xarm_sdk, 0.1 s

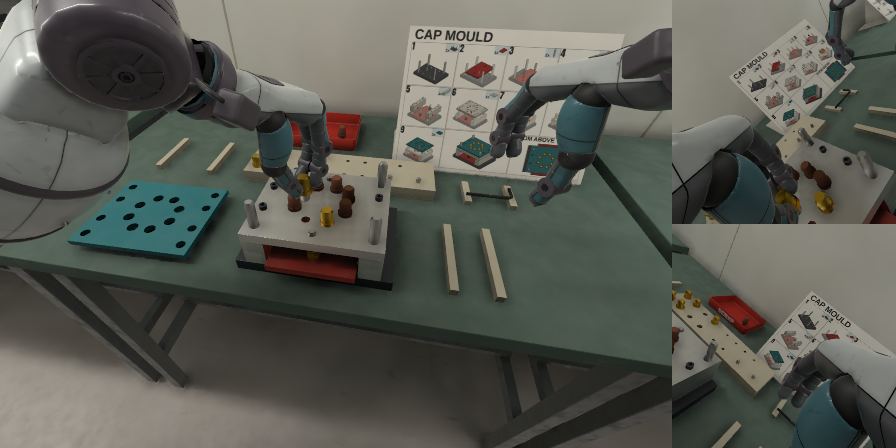R 605 -219 193, 12 2 -99, 98 15 12, 70, tips 22 13 153, 33 103 155, 9 103 154. L 600 74 164, 12 -7 -99, -85 50 -13, 9, tips 22 -43 153, 34 -73 155, 9 -71 154. Base. Camera 259 5 413, 72 4 -70, 6 -100 0
right.set_servo_cartesian([604.6, -218.7, 193.3, 173.3, -0.1, 98.8])
right.set_gripper_position(500)
right.move_thumb(21.5, 13.0, 153.2)
right.move_index(33.3, 103.4, 154.6)
right.move_middle(9.3, 103.3, 154.2)
left.set_servo_cartesian([600.3, 74.5, 163.8, -172.3, 0.0, -120.4])
left.set_gripper_position(61)
left.move_thumb(21.8, -43.3, 152.6)
left.move_index(33.6, -73.3, 154.8)
left.move_middle(9.1, -71.1, 154.4)
base.move(0.0, 0.0, 0.0)

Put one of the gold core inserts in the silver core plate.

right.set_servo_cartesian([605.1, -218.4, 192.9, 173.3, -0.1, 98.8])
right.set_gripper_position(503)
right.move_thumb(21.6, 12.6, 153.2)
right.move_index(33.3, 103.6, 154.6)
right.move_middle(9.3, 103.5, 154.2)
left.set_servo_cartesian([598.3, 74.1, 154.4, -172.7, -0.2, -120.5])
left.set_gripper_position(0)
left.move_thumb(21.8, -55.3, 148.6)
left.move_index(32.0, -66.1, 152.5)
left.move_middle(8.8, -65.1, 151.4)
base.move(0.0, 0.2, 0.0)
